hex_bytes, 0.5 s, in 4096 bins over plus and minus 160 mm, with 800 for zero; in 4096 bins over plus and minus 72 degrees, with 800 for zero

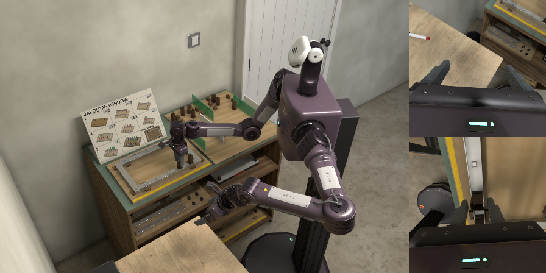R -159 1338 1455, 0 100 -1, -57 0 82, 38. L -22 1160 968, -57 77 29, 45 0 89, 110. Base. Camera 1425, -1 63 78, 100 2 0

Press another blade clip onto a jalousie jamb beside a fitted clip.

3C09AC5B977E8ED960B987FE8087F8800800800000800800800
